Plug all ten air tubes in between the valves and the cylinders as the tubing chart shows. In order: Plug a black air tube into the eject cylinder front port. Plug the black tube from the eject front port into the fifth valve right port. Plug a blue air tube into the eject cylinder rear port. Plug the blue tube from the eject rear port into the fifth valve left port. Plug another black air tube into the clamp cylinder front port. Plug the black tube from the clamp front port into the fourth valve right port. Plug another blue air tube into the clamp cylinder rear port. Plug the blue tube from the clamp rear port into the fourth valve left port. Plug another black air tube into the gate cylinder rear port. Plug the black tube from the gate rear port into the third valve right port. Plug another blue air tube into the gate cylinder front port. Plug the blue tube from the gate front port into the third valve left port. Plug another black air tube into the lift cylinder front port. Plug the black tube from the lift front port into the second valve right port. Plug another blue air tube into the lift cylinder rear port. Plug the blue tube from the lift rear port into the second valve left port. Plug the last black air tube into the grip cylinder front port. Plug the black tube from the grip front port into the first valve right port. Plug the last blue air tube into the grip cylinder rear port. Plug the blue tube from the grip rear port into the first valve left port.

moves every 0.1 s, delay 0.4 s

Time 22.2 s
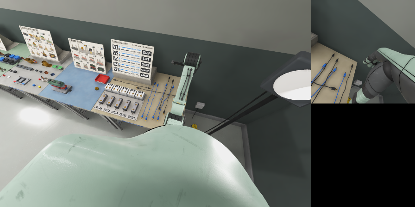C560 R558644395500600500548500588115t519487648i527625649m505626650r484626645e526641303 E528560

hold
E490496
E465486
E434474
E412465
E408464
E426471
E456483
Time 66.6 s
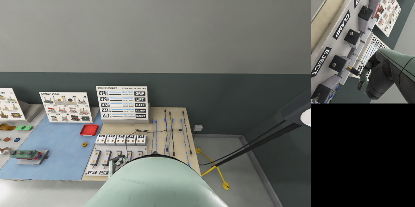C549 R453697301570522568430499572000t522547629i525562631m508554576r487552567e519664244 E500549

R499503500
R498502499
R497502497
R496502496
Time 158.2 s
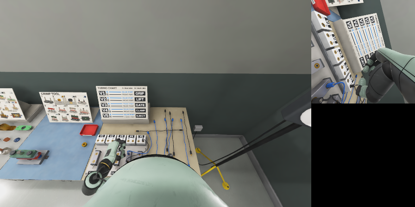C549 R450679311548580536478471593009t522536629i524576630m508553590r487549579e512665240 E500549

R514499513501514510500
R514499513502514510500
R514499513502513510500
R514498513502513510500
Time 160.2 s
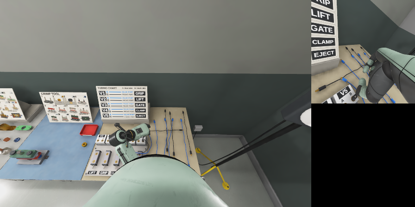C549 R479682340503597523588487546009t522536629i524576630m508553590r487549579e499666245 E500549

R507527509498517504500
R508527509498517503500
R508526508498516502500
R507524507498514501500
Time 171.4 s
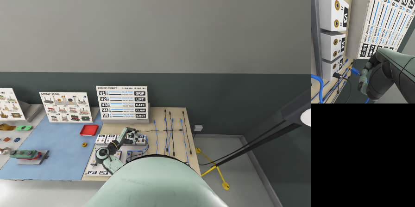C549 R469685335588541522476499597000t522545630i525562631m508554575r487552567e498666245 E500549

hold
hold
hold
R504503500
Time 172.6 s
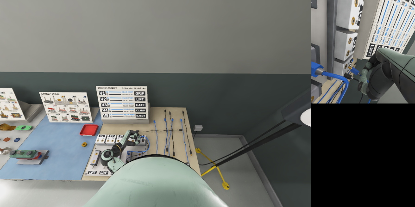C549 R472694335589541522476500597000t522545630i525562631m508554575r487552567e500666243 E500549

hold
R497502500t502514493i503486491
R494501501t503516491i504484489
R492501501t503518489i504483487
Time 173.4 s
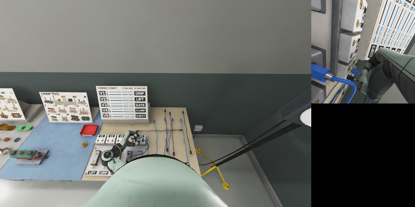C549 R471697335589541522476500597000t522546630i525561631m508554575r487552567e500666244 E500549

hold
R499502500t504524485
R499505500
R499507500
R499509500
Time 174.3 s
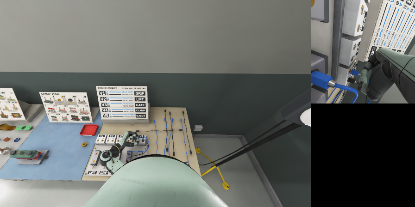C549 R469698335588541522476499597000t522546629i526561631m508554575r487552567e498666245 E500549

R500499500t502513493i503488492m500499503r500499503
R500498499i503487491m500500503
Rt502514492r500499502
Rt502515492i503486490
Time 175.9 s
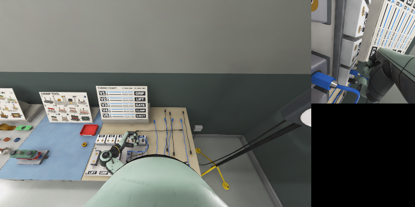C549 R469698335589541522476500597007t522538629i524575630m508553585r486549577e498666245 E500549

hold
R498499500
R495497499
R491493497
R487488496
R485481496
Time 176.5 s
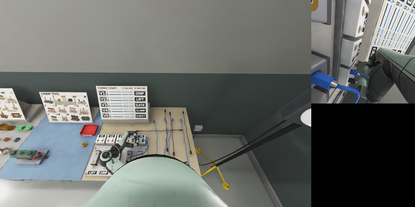C549 R469698335589541522476500597009t522536628i523576631m508552589r486549580e498666245 E500549

R485475497501500502500
R489472498503500506500
R494472499504500509500
R502477502505502511500
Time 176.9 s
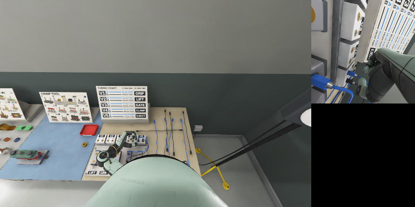C549 R465695333589541522476500597009t522536628i523576631m508552589r486549580e496666246 E500549

R509483506506504513500
R518490511505506513500
R525495515505509513500
R529498518506511512500
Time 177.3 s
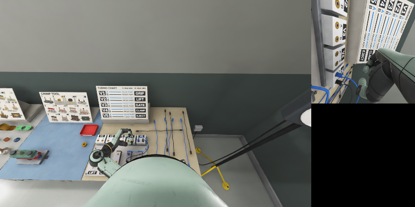C549 R460684333585547524476494597009t522536628i523576631m508552589r486549580e495665246 E500549

R531501520505512511500
R532502521505512511500
R532502521506513511500
R533502520507513511500
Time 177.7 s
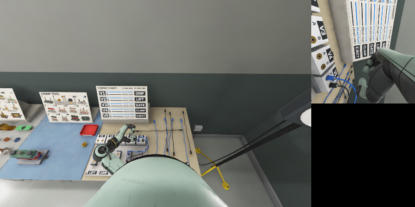C549 R467679337576562521488482598009t522536628i523576631m508552589r486549580e497666245 E500549

R534502520507513510500
R534503520507513510500
R533503521508513510500
R534503521508513510500
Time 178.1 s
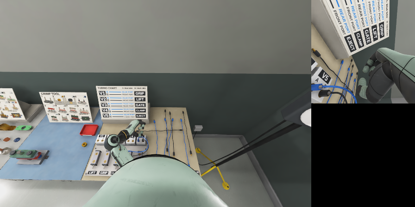C549 R481680346567574512511474596009t522536628i523576631m508552589r486549580e498666246 E500549

R534503521508512510500
R534503522508512509500
R534503522508513508500
R535503522509513509500
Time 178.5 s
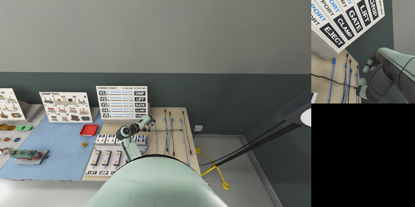C549 R495682354556583508535468588009t522536628i523576631m508552589r486549580e497666249 E500549

R535502522509512509500
R536502522509512509500
R537503523510513509500
R538503524510513509500
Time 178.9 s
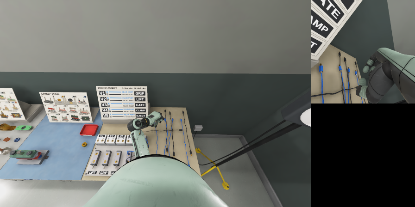C549 R510683364544589508556466576009t522536628i523576631m508552589r486549580e497665255 E500549

R538504524509512508500
R538504524509512508500
R539503525509512509500
R540503526510512509500
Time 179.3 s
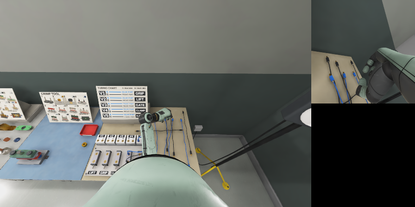C549 R526685374532594513574466558009t522536628i523576631m508552589r486549580e498664263 E500549

R540503526510512509500
R541503527509512509500
R541503527509512509500
R540506525508512509500
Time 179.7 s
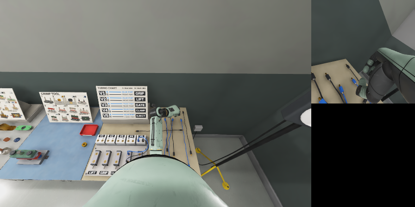C549 R543686385522595521588471538009t522536628i523576631m508552589r486549580e502661274 E500549

R537510523507512510500
R528517518506511510500
R519526512504509509500
R509535506502506507500
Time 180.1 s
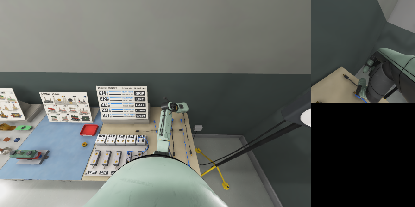C549 R560688397513594531597481518009t522536628i523576631m508552589r486549580e509656286 E500549

R503539502501504504500
R499536500500502502500
R498530500
R499521500
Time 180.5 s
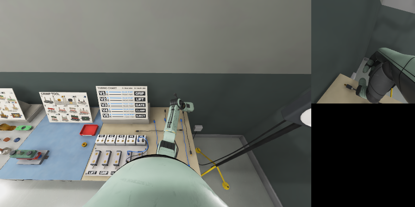C549 R573695405504593537600495500009t522536628i523576631m508552589r486549580e516649297 E500549

R500512499
R500505499
hold
hold
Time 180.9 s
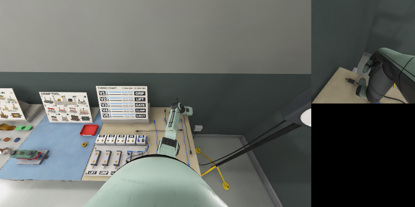C549 R574711406502593538600500497009t522536628i523576631m508552589r486549580e518647300 E500549

R499506501
R498513502
R499517504500499501500
R499518504
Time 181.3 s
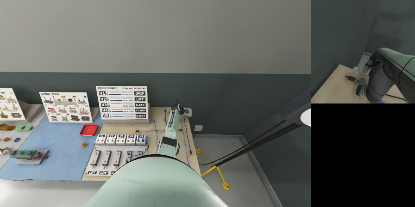C549 R574714405502593538600499497009t522536628i523576631m508552589r486549580e518646300 E500549

R500515503
R500511501
R500506500
R500505499
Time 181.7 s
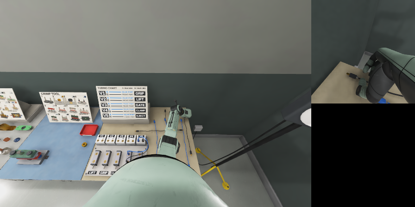C549 R573719406501593537600500497009t522536628i523576631m508552589r486549580e519645302 E500549

hold
Rt500500501
hold
hold
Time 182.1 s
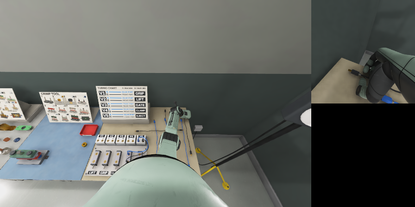C549 R573724407501593538600500498009t522536628i523576631m508552589r486549580e519642305 E500549

Rt500502500i500497500
Rt500504500i501495500
hold
Ri501495500
Ri500495500
Ri500495500
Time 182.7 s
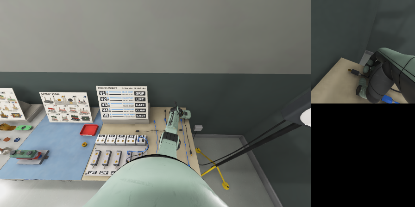C549 R574724407501593538600500498008t522537628i524576631m508552589r486549580e520642306 E500549

Rt499502500i500495500
R500501499t500503500i501495500
Rt500504501i501495500
Rt500504501i501495500
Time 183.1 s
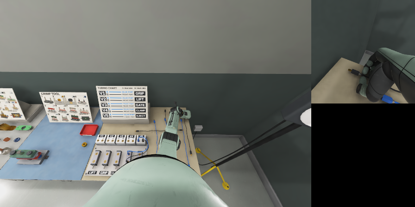C549 R574724407501593538600500498001t523541628i525569630m508552589r486549580e520642306 E500549

Rt499504501i500495499
Rt499504500
Rt500504498i501496497
Rt502513493i503487491m500500497r500500497
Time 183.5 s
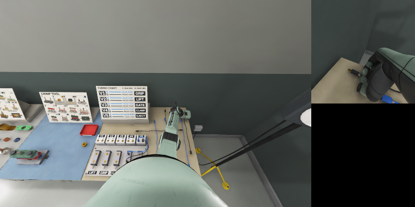C549 R574724407501593538600500498000t523543628i525564631m508552589r486549580e519642305 E500549

R500501500t503521488i505481486m500499496
Rt503522486i505479484r500500496
R500497500t503522487m500500496r500500497
R500493500501499499500m500500496r500500497
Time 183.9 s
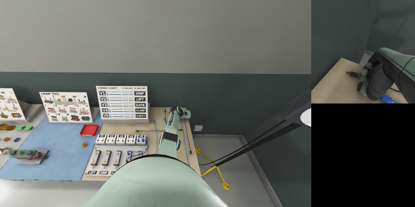C549 R574724407501593538600500498000t522544629i525562631m508552589r486549580e520642306 E500549

R500489500502499498500t502519489i504482487m500500496r500500497
R500485499503498497500t502514492i503486490m500500496r500501497
R500480500503497497500t501510495i502490494m500500496r500501497
R500476500503497496500t501511494i502488493m500500496r500501497
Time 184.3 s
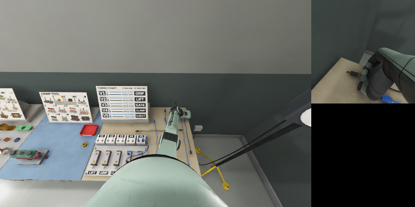C549 R573724407501593537600500498000t523546628i525561630m508551585r486549575e519642305 E500549

R500472501503497495500i502489493m500500497r500501497
R499468501503496495500t501513493i502487491m500501498r500501497
R500463500502495494500t502515491i503485489
R500459500502494493500t502518490i503483488m500502499r500501498
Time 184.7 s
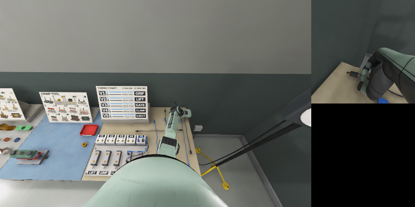C549 R573717407503591541600497501000t523546628i526561631m508552580r486550572e518647300 E500549

R499455500502494492500t503520488i504481486r500501499
R498453499502494492500t503521487i505480484
R499451497502495492500t503522486i505479483
R499452494501495491500
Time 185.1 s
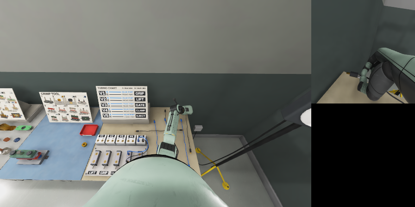C549 R574703407508589545599488507000t522546629i526561631m508552577r486551568e516651293 E500549

R498453490500495491500i505479484
R497455487500495491500
R496458483500495491500
R496461479499496491500
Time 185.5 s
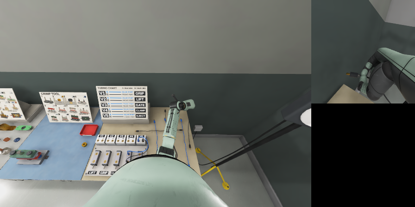C549 R573682407514586548596476515000t523546628i525561630m508554576r486552567e514654289 E500549

R496464477499496491500
R496464477499496492500
R497466477498497492500
R497467478498498492500
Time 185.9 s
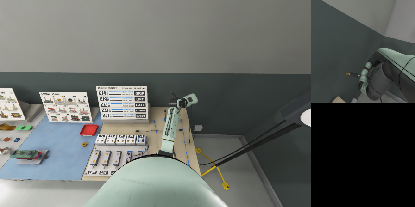C549 R572661401523584550590463522000t523546628i525561631m508554576r486552567e512656284 E500549

R495471478498497492500
R493473479497497493500
R490476481497497493500
R486478483496495493500
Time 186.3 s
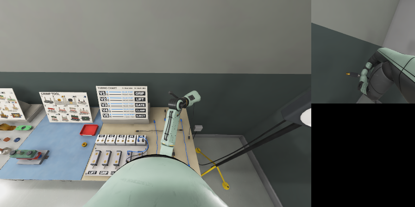C549 R571645390531581550583452528000t523547628i525561631m508554576r486552567e511659279 E500549

R482481486495494493500t503522486
R479483489495494493500
R475485492495493493500
R470486494495492494500
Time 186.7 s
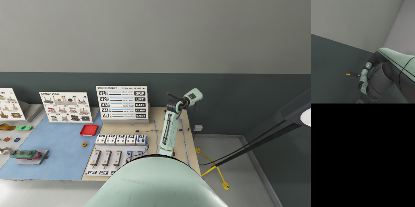C549 R568632381538579548576444533000t523547628i525561631m508554576r486552567e509660275 E500549

R466489494494491494500
R463492495494490493500
R459495495493489493500
R456498494492487493500
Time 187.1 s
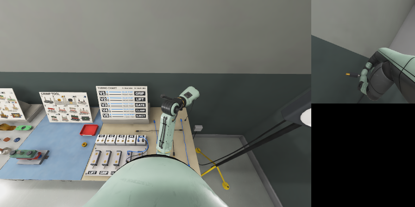C549 R559624375542578547565439544000t523547628i525561631m508554576r486552567e507661273 E500549

R454500493492486493500
R453501493492486493500
R452502493492486492500
R453502493493486492500
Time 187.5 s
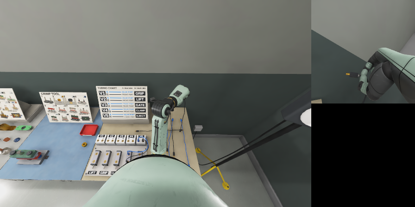C549 R542620373543578545551437559000t523547628i525561631m508554576r486552567e502662272 E500549

R454502494493486492500
R455502495493485492500
R455502496493485492500
R456502497493486492500
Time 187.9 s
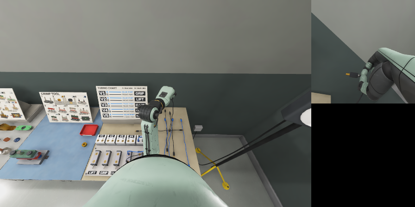C549 R521621370544578545529440575000t523547628i525561631m508554576r486552567e498662268 E500549

R456502498493486491500
R456502499493486491500
R456501499494486491500
R456501500494487490500
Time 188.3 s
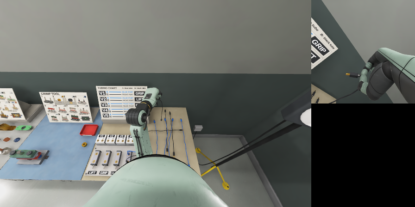C549 R501621367544576547504446584000t523547628i525561631m508554576r486552567e493663267 E500549

R457502501493487490500
R457502503493487490500
R458503504494488490500
R459503505494489490500
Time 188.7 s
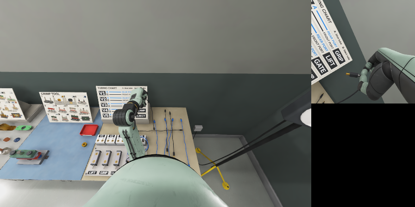C549 R482622367546574549478456587000t523547628i525561631m508554576r486552567e488661269 E500549

R462502505494489490500
R465502504494490490500
R469502504495491491500
R472501504496492492500t503520488i505481485
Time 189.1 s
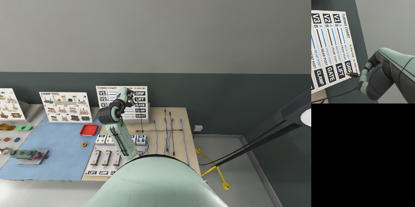C549 R463623368549571550456470585000t523547628i525561631m508554576r486552567e479659274 E500549

R476501503496493494500
R480501503496495495500t502516491i504484489m500501499
R484501502497496495500t501512494i503487492r500501499
R487500501498496496500t501510495i503489493
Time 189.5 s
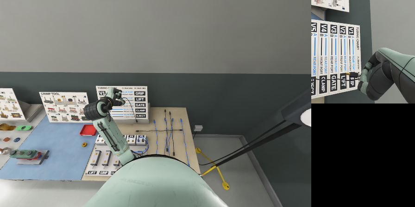C549 R447624370552568552440486579000t523547628i525561631m508554576r486552567e471654279 E500549

R491500501499497497500
R494500501499498499500t501512494r500499501
hold
R500500500m500499501
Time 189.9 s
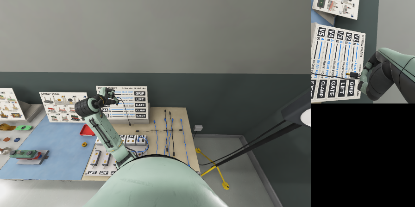C549 R438624371555565552433497574000t523547628i525561631m508555575r486552567e465651282 E500549

hold
hold
hold
R500502497
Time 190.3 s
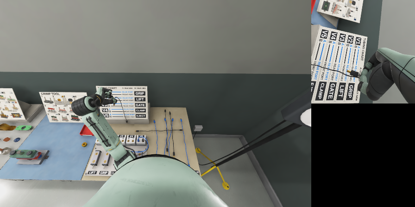C549 R435624372555565553431500572000t522546629i525561631m508555575r486552567e464650282 E500549

R500504492500501500500
R499508485500502501500
R498512478501503503500
R498516471501503503500
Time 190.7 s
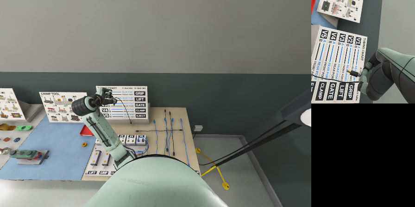C549 R435624372555565553431499572000t522546629i525561631m509554576r486552567e464650282 E500549

R498518467500503503500t502513493i503487491
R498520464500503502500t502515491i504485489
R498523463500503502500t502518490i504483488
R499525461500503502500t502520488i504482486
